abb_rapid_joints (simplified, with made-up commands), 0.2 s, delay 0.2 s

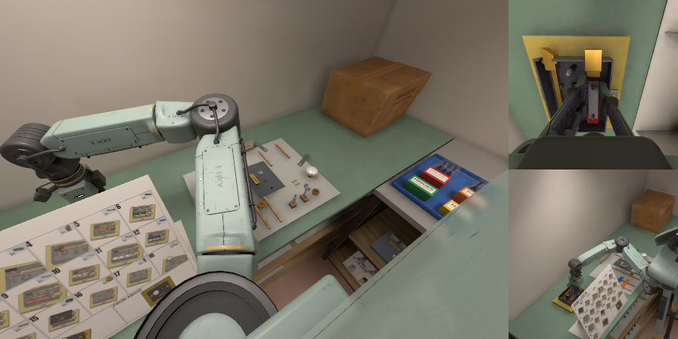R joints 29 104 -91 103 -77 86 -17, 685 197 58, 0 0 -100, -100 -1 0, 17. Torso joints 615. Base. Head -30 48. Camera 224 -39 543, 58 -34 -74, -50 -87 0
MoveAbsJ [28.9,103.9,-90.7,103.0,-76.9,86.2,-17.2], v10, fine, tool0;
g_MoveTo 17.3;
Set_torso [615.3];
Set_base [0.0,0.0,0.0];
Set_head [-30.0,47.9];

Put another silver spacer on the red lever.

MoveAbsJ [28.9,103.8,-90.8,103.0,-76.9,86.2,-17.2], v10, fine, tool0;
g_MoveTo 31.5;
Set_base [-0.1,0.0,0.0];
